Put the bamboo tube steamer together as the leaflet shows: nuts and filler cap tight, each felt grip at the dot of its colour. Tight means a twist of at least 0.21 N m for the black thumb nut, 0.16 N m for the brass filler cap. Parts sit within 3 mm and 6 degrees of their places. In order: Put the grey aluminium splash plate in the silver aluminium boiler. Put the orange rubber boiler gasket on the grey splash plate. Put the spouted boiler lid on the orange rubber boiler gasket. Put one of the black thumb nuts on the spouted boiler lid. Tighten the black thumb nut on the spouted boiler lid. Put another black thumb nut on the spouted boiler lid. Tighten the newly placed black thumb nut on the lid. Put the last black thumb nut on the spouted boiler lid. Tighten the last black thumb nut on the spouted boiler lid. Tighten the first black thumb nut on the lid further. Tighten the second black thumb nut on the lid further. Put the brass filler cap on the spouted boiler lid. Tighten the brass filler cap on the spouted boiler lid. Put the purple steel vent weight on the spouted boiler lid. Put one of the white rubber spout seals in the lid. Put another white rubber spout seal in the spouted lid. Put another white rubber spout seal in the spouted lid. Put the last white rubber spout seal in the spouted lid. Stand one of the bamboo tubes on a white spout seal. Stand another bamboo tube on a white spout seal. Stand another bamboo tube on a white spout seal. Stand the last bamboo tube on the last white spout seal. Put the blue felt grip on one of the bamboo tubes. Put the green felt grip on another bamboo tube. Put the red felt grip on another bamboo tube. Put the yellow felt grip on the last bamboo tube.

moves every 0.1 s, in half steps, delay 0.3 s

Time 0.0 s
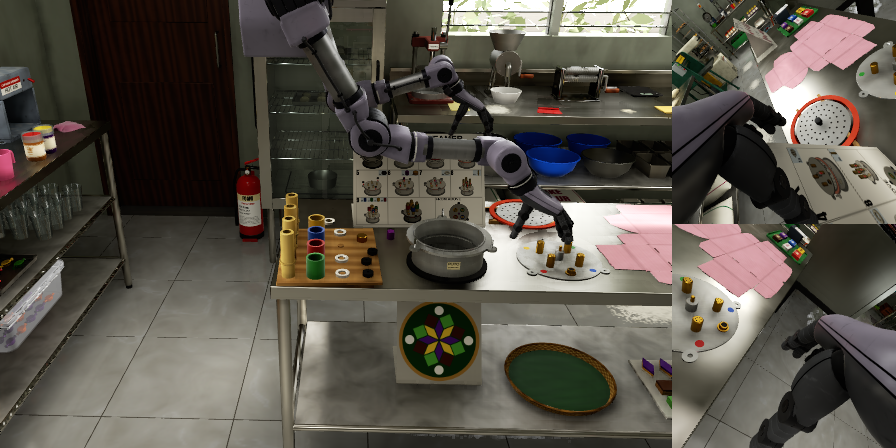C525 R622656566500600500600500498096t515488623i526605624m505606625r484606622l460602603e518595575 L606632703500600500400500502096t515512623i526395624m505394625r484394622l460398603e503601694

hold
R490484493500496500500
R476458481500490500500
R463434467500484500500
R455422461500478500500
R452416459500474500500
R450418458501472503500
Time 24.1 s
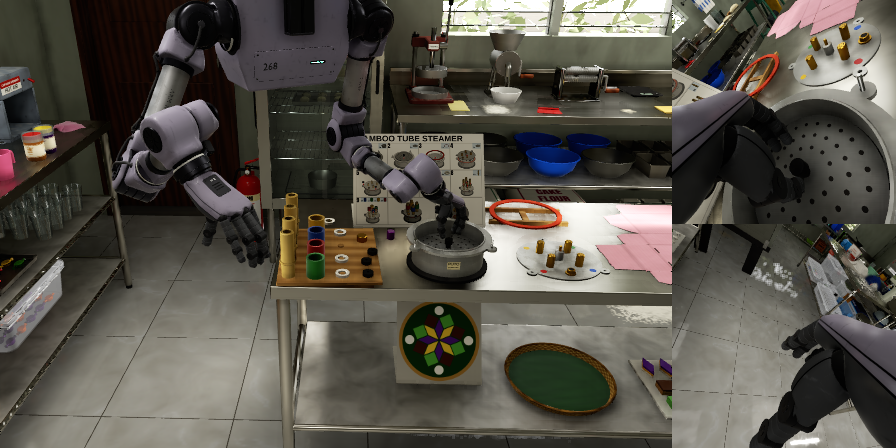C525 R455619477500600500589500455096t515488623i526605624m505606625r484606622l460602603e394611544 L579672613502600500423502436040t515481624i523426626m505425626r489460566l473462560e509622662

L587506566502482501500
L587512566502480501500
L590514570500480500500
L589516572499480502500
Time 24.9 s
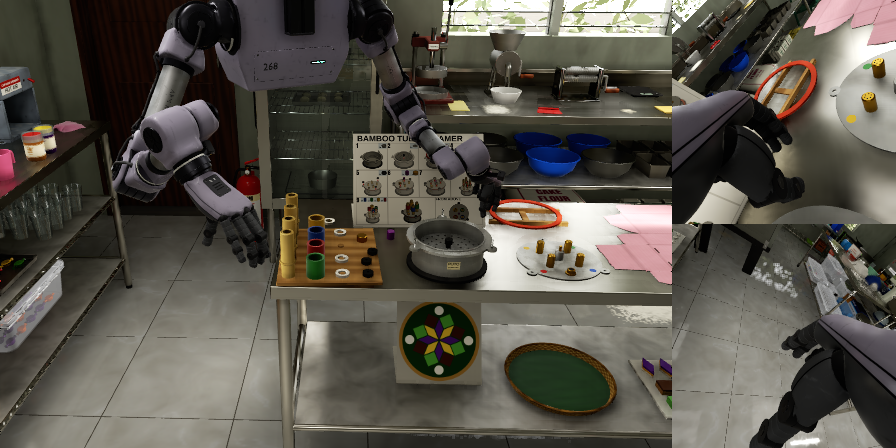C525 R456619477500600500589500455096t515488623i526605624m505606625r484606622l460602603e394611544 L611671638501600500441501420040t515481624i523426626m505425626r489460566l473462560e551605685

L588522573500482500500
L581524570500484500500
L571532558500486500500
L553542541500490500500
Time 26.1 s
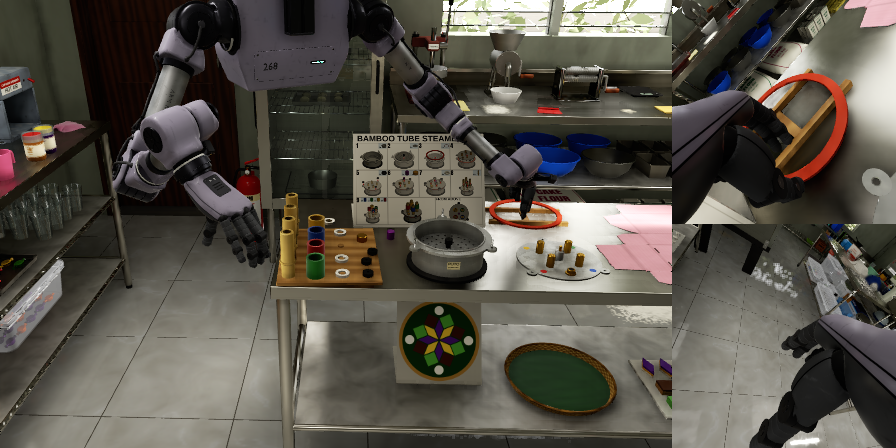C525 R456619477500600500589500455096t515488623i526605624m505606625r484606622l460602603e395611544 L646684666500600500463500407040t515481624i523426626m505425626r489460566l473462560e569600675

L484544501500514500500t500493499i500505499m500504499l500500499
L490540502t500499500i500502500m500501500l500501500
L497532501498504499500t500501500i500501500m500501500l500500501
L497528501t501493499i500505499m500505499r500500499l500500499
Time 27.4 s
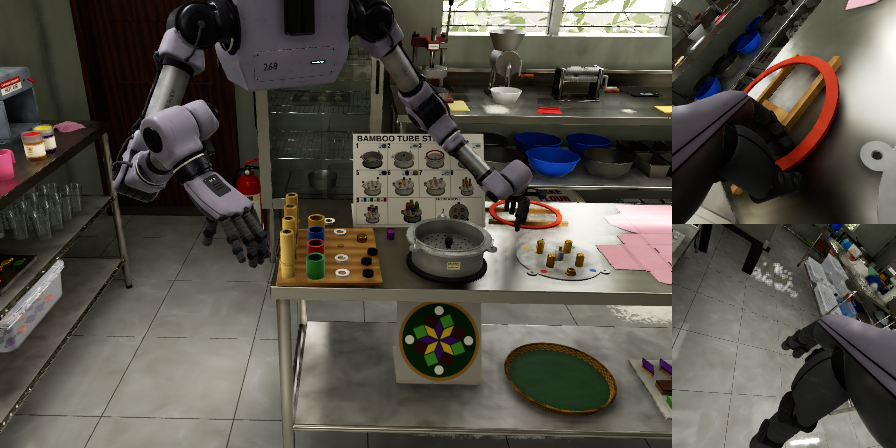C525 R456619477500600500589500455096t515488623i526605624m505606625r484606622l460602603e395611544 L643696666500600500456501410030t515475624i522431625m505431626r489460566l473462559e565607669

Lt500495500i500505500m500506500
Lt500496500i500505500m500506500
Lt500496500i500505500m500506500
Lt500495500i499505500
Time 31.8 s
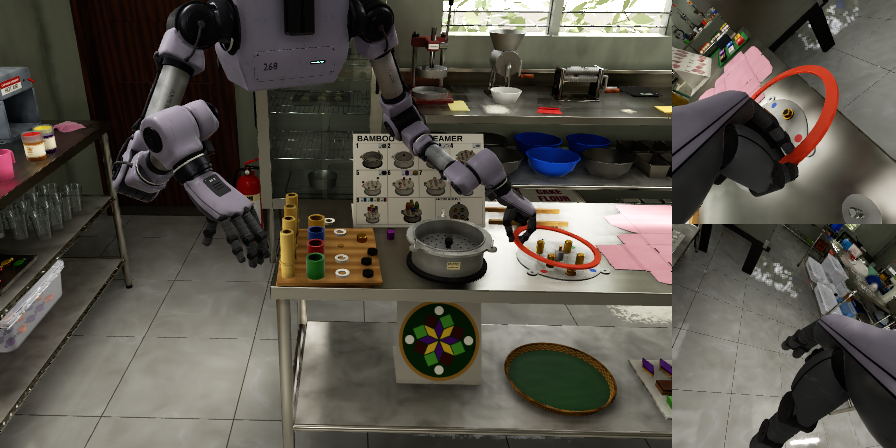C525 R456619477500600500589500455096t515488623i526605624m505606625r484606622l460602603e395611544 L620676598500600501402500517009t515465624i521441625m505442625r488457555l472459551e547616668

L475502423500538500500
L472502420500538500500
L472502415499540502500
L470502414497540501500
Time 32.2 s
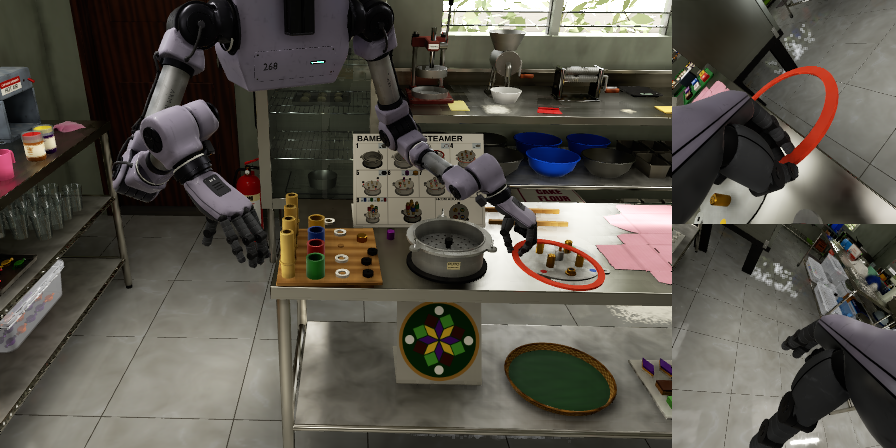C525 R456619477500600500589500455096t515488623i526605624m505606625r484606622l460602603e395611544 L615676584500600500409500541009t515465624i521441625m505442625r488457555l472459551e544619661

L470500412498538499500
L469502413500532500500t505472487i499516493
L472500420500526500500
L483500450498516499500
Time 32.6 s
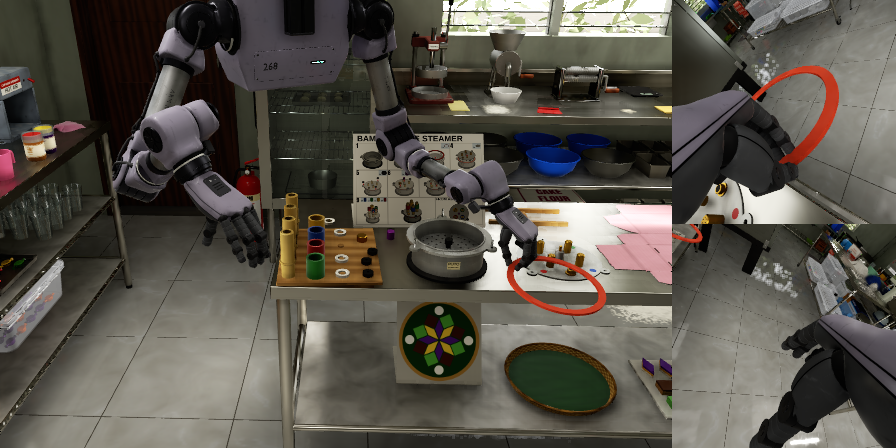C525 R456619477500600500589500455096t515488623i526605624m505606625r484606622l460602603e395611544 L609677564500600500426500568009t515465624i522441625m505442625r488457555l472459551e540624644

hold
hold
hold
hold
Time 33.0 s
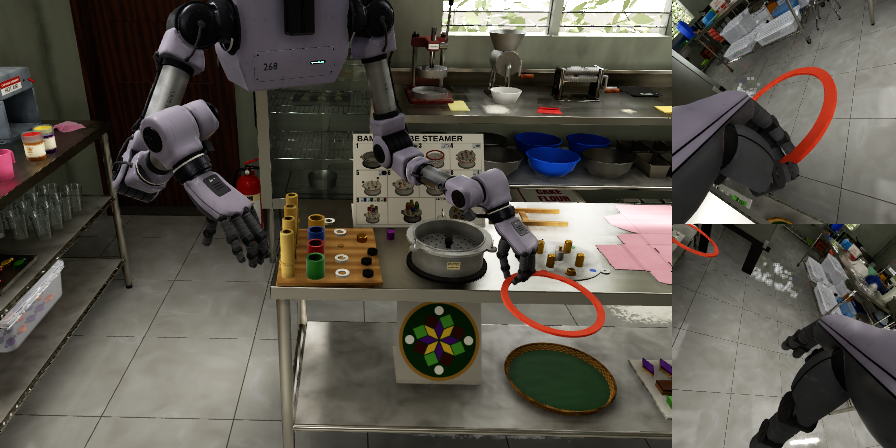C525 R456618477500600500589500455096t515488623i526605624m505606625r484606622l460602603e395611544 L605677553500600500436500577009t516465624i522441625m505442625r488457555l472459551e539624635

hold
B503498500
Lt503473488i499518492 B513493500
B525486500
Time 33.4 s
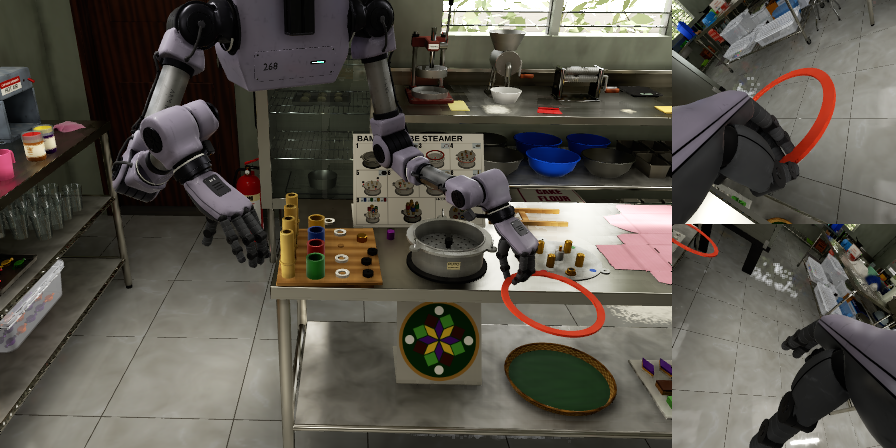C525 R456619477500600500589500455096t515488623i526605624m505606625r484606622l460602603e395611544 L605677553500600500436500576009t516465624i522440625m505442625r488457555l472459551e539624635

B530483500
B525487500
hold
hold
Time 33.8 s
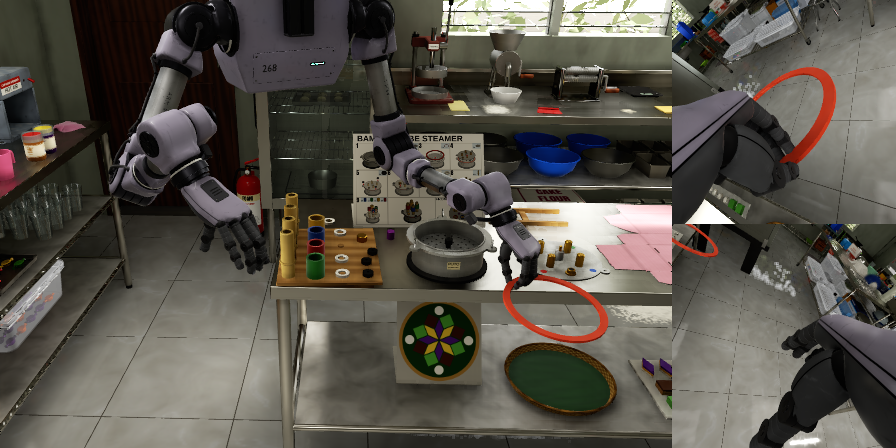C525 R455618467500600500589500455096t515488623i526605624m505606625r484606622l460602603e394611534 L605677543500600500435500576009t516465624i522441625m505442625r488457555l472459551e538624626

hold
hold
hold
hold
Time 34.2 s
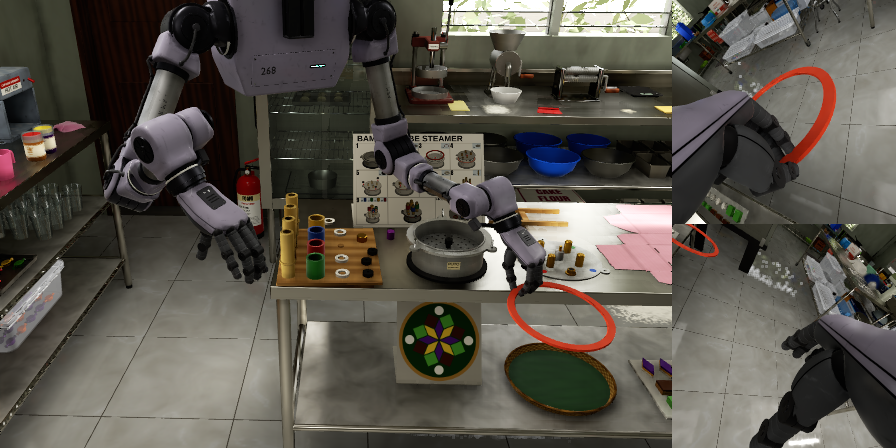C525 R456619465500600500589500455096t515488623i526605624m505606625r484606622l460602603e395611531 L605677541500600500435500576009t516465624i522441625m505442625r488457555l472459551e539624622

hold
hold
L500494518498512499500
L499490536498524499500
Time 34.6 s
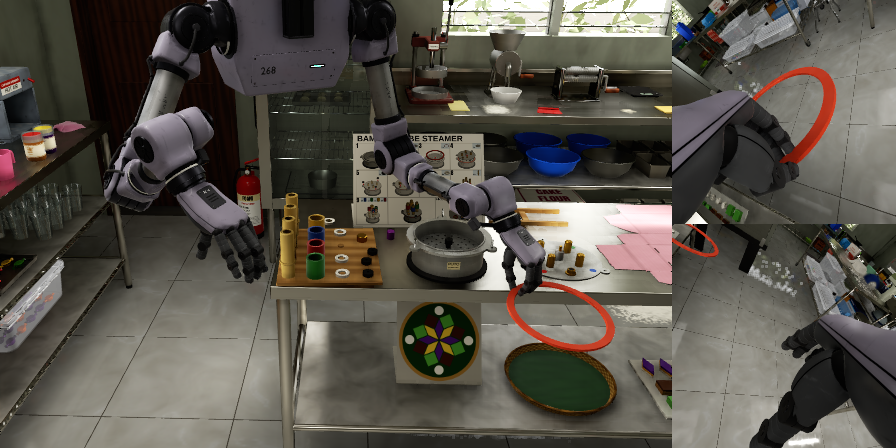C525 R456619465500600500589500455096t515488623i526605624m505606625r484606622l460602603e395611531 L605677541500600500435500576009t516465624i522441625m505442625r488457555l472459551e539624622

L501488546498530499500
L500488543498532499500
L500490538498530499500
L500490538498530499500t502473489
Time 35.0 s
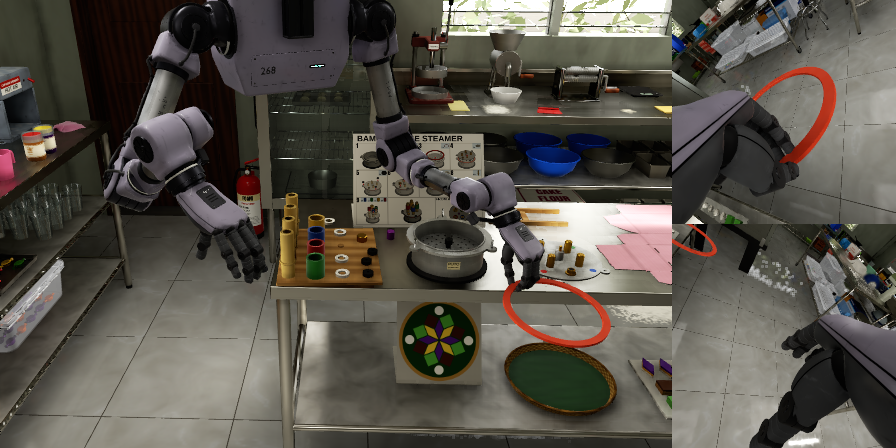C525 R456619465500600500589500455096t515488623i526605624m505606625r484606622l460602603e395611531 L605676547501600499446501584009t516465624i522441625m505442625r488457555l472459551e542623631

L500490534497530501500
L501490532499530502500
L501490532500530500500
L501490532498530499500
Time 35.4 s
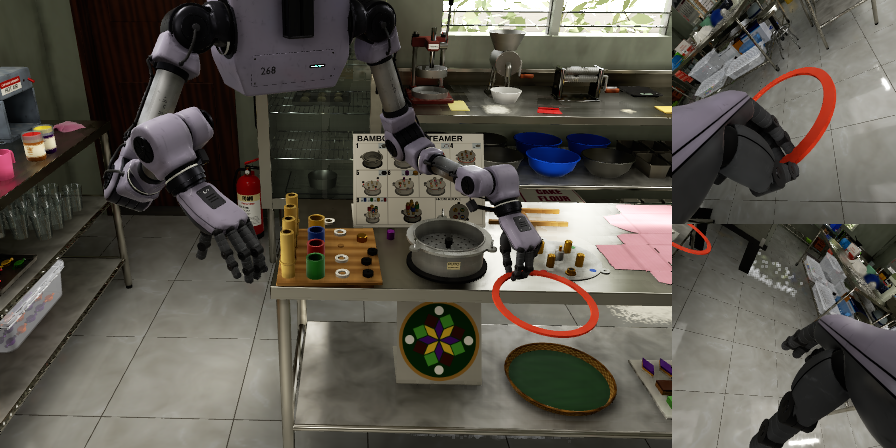C525 R456619465500600500589500455096t515488623i526605624m505606625r484606622l460602603e395611531 L605674553501600498463502593009t515465624i522441625m505442625r488457555l472459551e547620640

L499492531497530501500
L501492532497530501500
L502490530497530501500
L502490530499530502500
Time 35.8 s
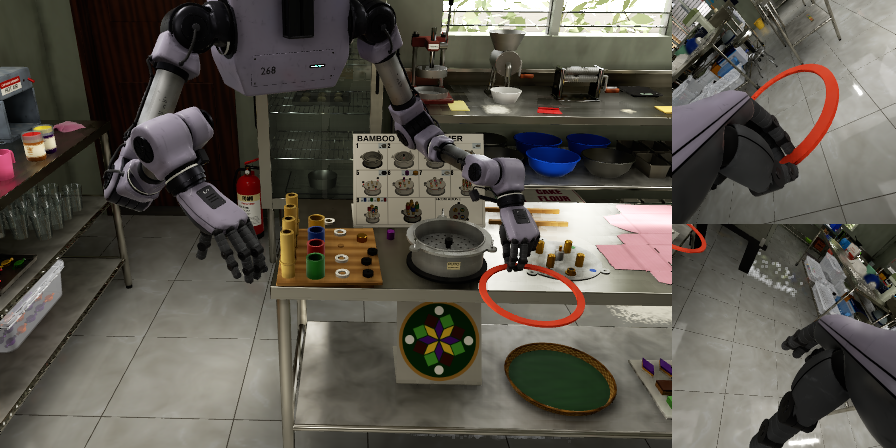C525 R456619465500600500589500455096t515488623i526605624m505606625r484606622l460602603e395611531 L604672561501600497487503599009t514465624i521441625m505442625r488457555l472459551e557613652

L502492530499530502500
L502492530497530501500
L500492530497530501500
L499492531499530502500
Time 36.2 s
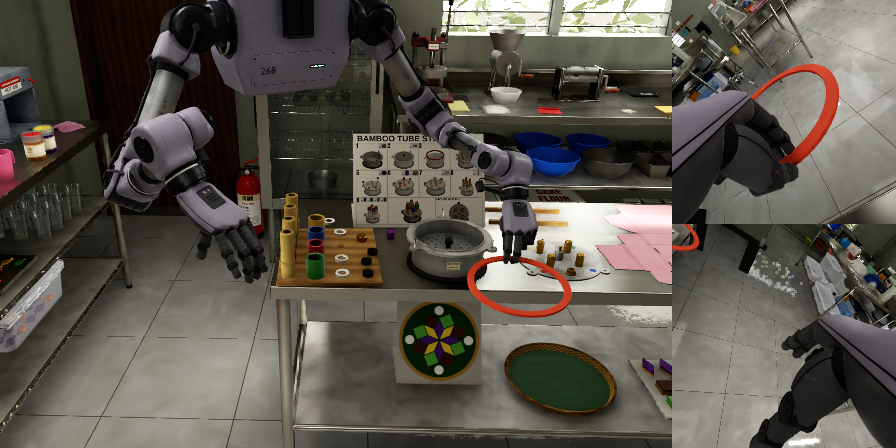C525 R456619464500600500589500455096t515488623i526605624m505606625r484606622l460602603e395611531 L605670567500600496509504599009t514465624i521441625m505442625r488457555l472459551e565605659

L500492530499530502500
L503490529499530502500t504472488m500515493
L503490529499530502500
L500490530499530502500
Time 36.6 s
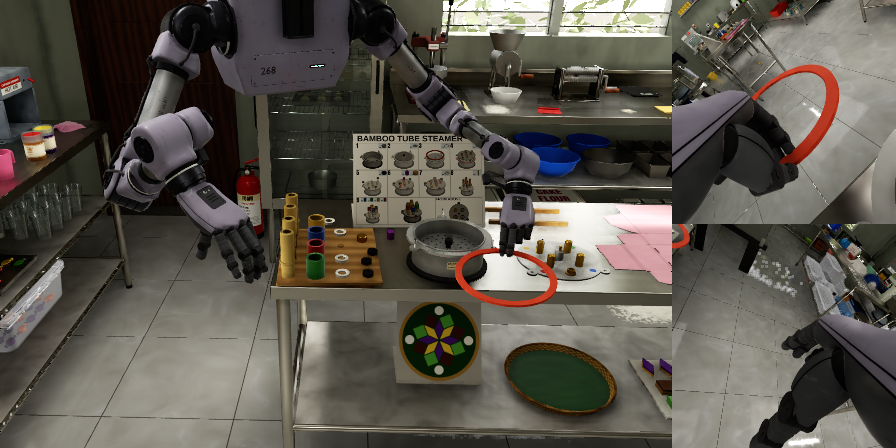C525 R456619464500600500589500455096t515488623i526605624m505606625r484606622l460602603e395611531 L605668573499600495531505595009t514465624i521441625m505442625r488457555l472459551e572597662

L499492531499530502500
L500494530499530502500
L499494529499530502500
L499492529499530502500
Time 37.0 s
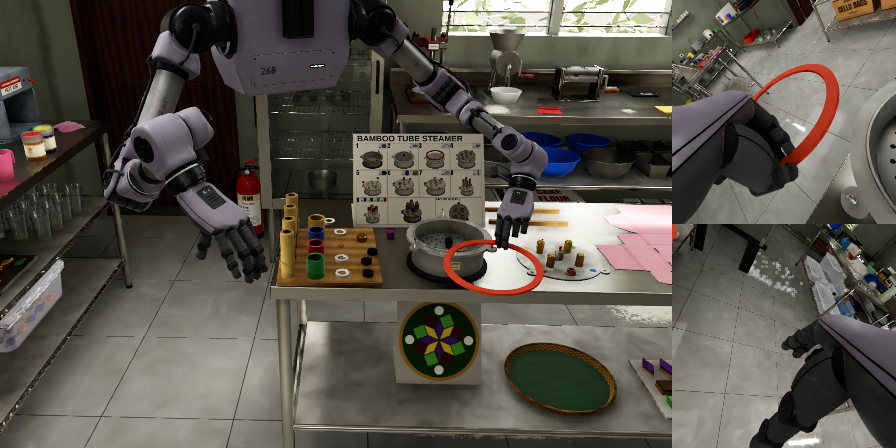C525 R456619464500600500589500455096t515488623i526605624m505606625r484606622l460602603e395611531 L605667580497600495551506586009t514465624i521441625m505442626r488457555l472459551e577591664

L500492530499530502500
L502492530499530502500
L500492530499530502500
L498492530499530502500
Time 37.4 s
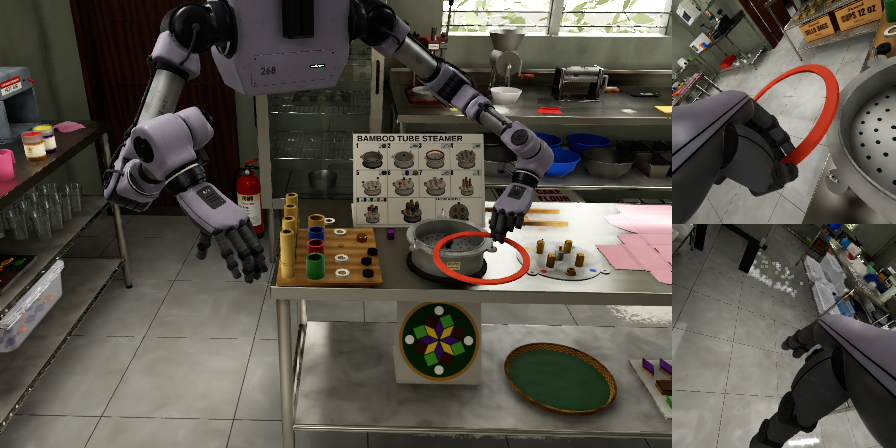C525 R456619464500600500589500455096t515488623i526605624m505606625r484606622l460602603e395611531 L604665585496600495566506575009t514465624i521441625m505442626r488457555l472459551e580589663

L500492530499530502500
L500492530501530503500
L499490531501530503500
L500492534499530502500
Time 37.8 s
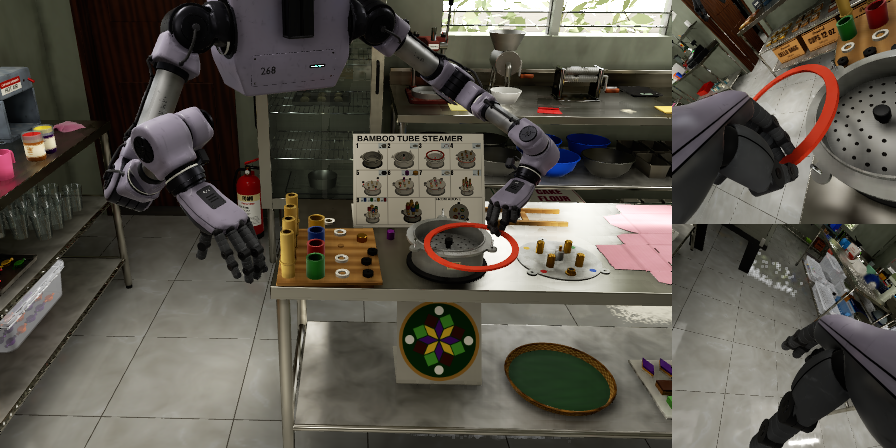C525 R456619465500600500589500455096t515488623i526605624m505606625r484606622l460602603e395611531 L604664592494600495582508556009t514465624i521441625m505442626r488457555l472459551e582586663

L502494535499530502500
L502494535501530503500
L499494536501530503500
L500494538502530501500
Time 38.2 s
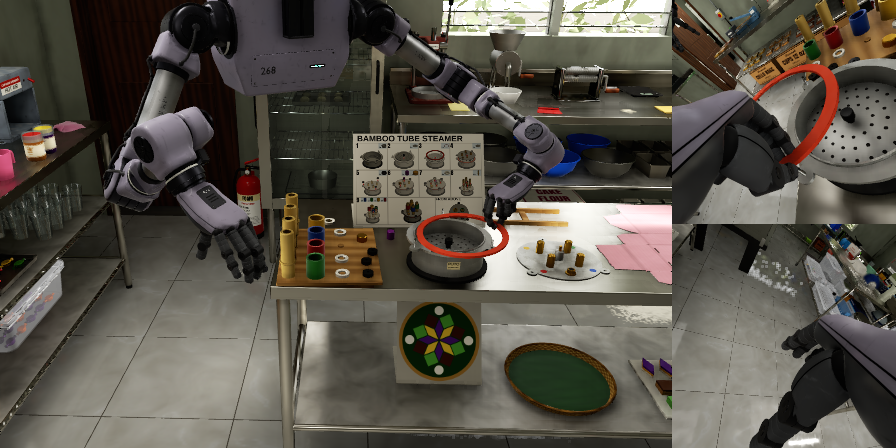C525 R456619465500600500589500455096t515488623i526605624m505606625r484606622l460602603e395611531 L604662598492600496591509540009t514465624i521441625m505442626r488457555l472459551e583585662

L500498538502530501500t505472488i499516494m500516492
L501502537501530503500
L498508533499528502500
L499514531499524502500
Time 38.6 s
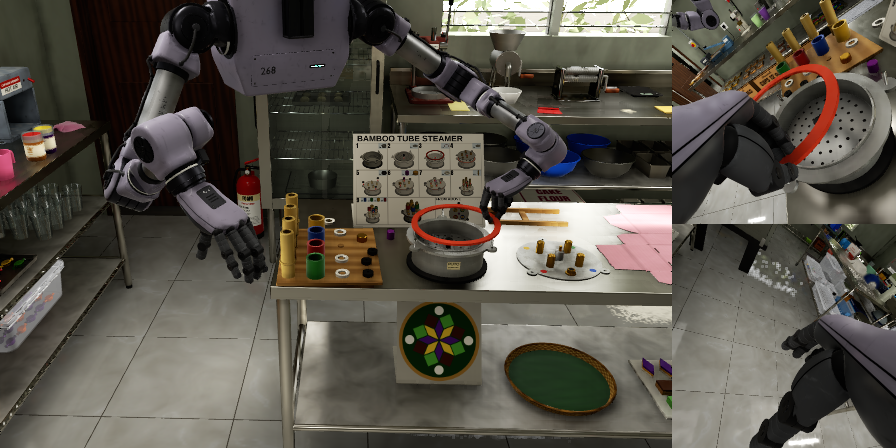C525 R456619465500600500589500455096t515488623i526605624m505606625r484606622l460602603e395611531 L604661607491600498598509516009t514465624i521441625m505442626r488457555l472459551e584584662

L500522522502516501500
L502526510502508501500
L501520503502504501500
hold
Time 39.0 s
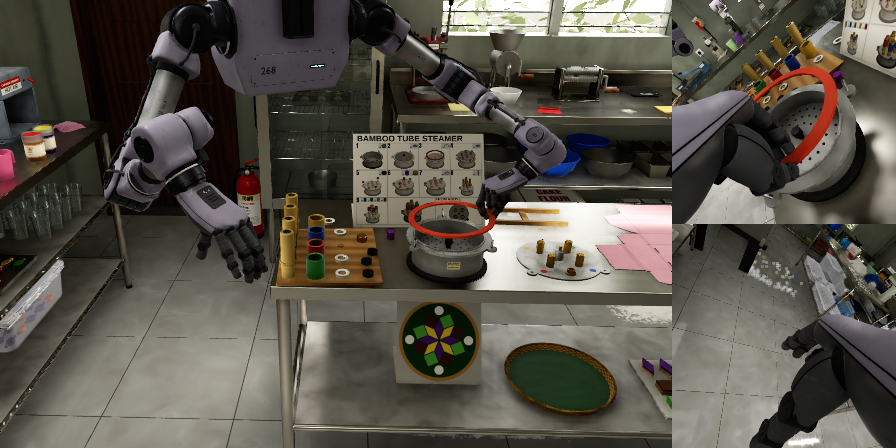C525 R456619465500600500589500455096t515488623i526605624m505606625r484606622l460602603e395611531 L604663613490599499599510500009t515465624i521441625m505442626r488457555l472459551e583586662

hold
hold
hold
L499502497499500502500
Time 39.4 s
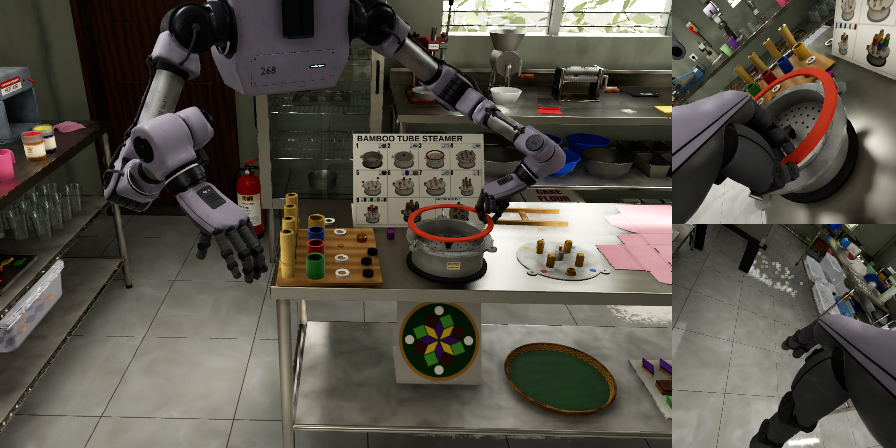C525 R456619464500600500589500455096t515488623i526605624m505606625r484606622l460602603e395611531 L604666614489599500599511497009t516465624i521441625m505442626r488457555l472459551e581591660

L500506496
L499508497
L498508499499500502500
L500510500
L500512500
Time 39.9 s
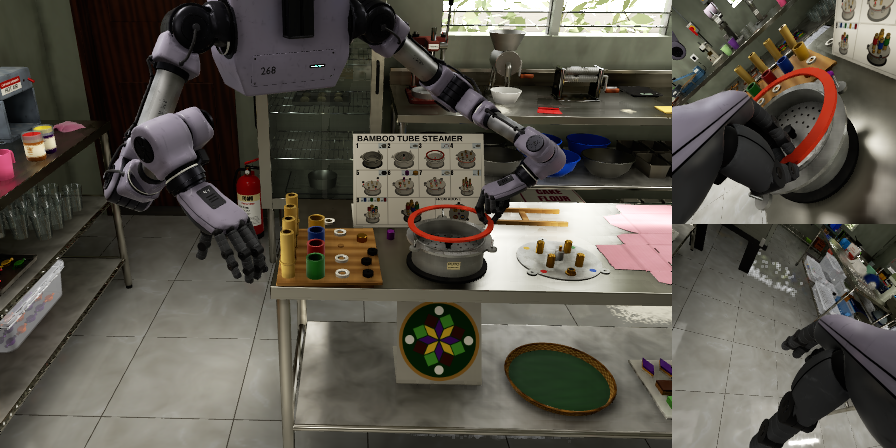C525 R456619464500600500589500455096t515488623i526605624m505606625r484606622l460602603e395611531 L604667613489599500599511497009t516465624i521441625m505442626r488457555l472459551e580592659

L500512500
L499510502
L502510501
L500510500
